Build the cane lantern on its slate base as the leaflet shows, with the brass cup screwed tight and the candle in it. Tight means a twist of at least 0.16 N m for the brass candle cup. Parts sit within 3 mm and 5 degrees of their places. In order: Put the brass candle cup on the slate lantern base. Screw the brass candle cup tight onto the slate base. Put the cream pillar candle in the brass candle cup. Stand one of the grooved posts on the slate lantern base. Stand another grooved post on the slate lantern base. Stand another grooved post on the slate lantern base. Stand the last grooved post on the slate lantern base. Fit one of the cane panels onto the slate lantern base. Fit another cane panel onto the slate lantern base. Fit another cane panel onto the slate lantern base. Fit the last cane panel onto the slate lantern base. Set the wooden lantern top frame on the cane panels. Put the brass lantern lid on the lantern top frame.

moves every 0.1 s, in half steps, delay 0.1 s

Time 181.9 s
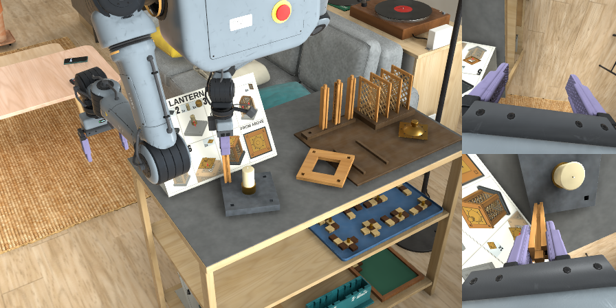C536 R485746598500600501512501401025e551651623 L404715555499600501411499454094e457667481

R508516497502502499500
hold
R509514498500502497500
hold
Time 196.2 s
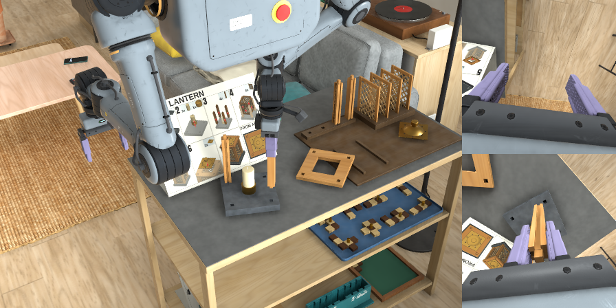C536 R519734574501600501484501401025e577646622 L404715555498600501411499454094e457667481

R428506459500480500500
R426510476500480500500
R426516492500482500500
R432518507500484500500
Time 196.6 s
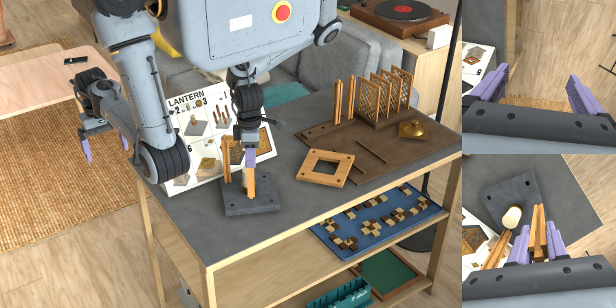C536 R502736566501600501500501400025e557656617 L404715555498600501411499454094e457667481

R445516510500486500500
R463512508500490500500
R476506505500494500500
R490502503
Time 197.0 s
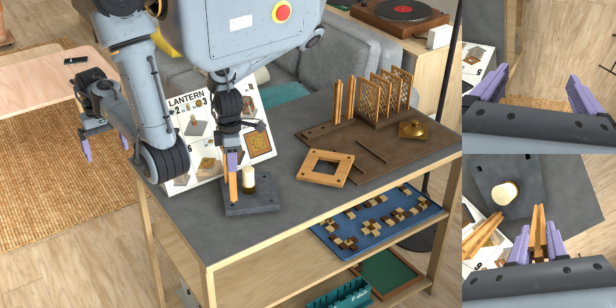C536 R490740567501600501510501401025e546657616 L404715555498600501411499454094e457667481

hold
hold
hold
R503502500
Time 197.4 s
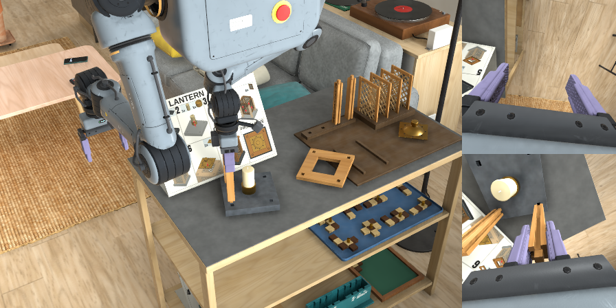C536 R489740567501600501511501401025e545657616 L404715555499600501411499454094e457667481

R504504502
R504506502
R500508500
R500506500
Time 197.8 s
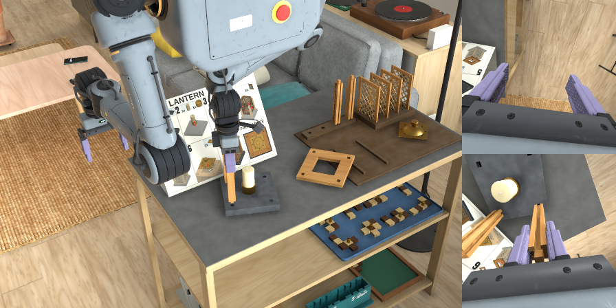C536 R489741568501600501511501401025e545657616 L404715555499600501411499454094e457667481

R500504500
R502504499
R500504500
R500504500
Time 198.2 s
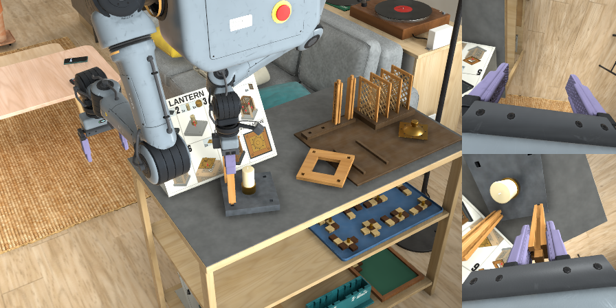C536 R489742568501600501511501401025e545657615 L404715555499600501411499454094e457667481

R500504500
R500504500
R500504500
R500504500
